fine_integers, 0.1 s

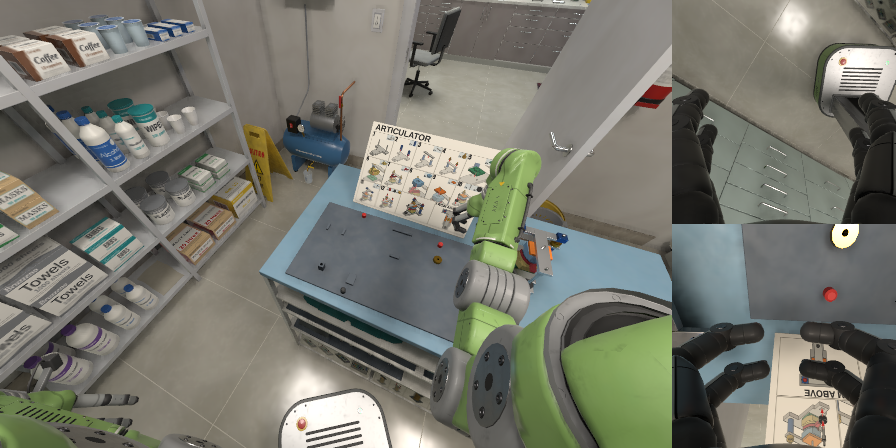R 500 -504 99, 6 -5 -100, 49 87 -1, 27, tips 19 -23 130, 18 21 129, -18 21 130, -18 -21 129. L 202 461 87, 0 0 -100, 0 -100 0, 126, tips 18 74 147, 18 -74 147, -18 -74 147, -18 74 147. Base. Head -10 50. Camera 108 -14 696, 63 -11 -77, -17 -98 0
49985,-50379,9864,7847,29708,-457,2731,1865,-2265,12981,1842,2066,12949,-1842,2080,12950,-1842,-2091,12929,20218,46139,8665,-31407,-3,33,12610,1842,7400,14657,1842,-7408,14653,-1842,-7408,14653,-1842,7408,14654,0,0,0,-1739,8774

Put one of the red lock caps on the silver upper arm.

52033,-46253,8089,7619,29644,-411,3129,1865,-2367,13074,1842,2368,13108,-1842,2382,13109,-1842,-2404,13090,20242,46140,8647,-31425,-2,42,12610,1842,7402,14656,1842,-7410,14652,-1842,-7410,14652,-1842,7410,14652,-11,-16,-1,-1733,8774
